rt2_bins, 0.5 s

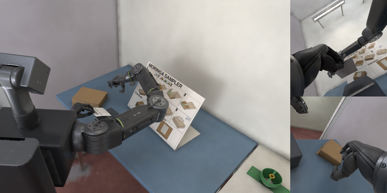R 574 -204 925, -4 29 -96, 27 93 27, 28, tips 13 11 90, 13 68 91, 5 37 63, -8 34 56, -18 33 50. L 341 -126 965, 44 -80 -40, -29 29 -91, 0, tips 12 -33 104, 20 -41 105, 5 -42 105, -9 -35 47, -18 -35 43. Base. Camera -468 -378 1709, 79 0 -62, 3 -100 4

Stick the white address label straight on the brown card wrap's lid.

0 141 139 128 114 128 116 175 128 130 128 128 125 128 128 128 128 128 128 128 128 128 128 152 139 125 118 122 142 255 128 128 128 128 128 128 128 128 128 128 128 128 128 128 128 128 128 128
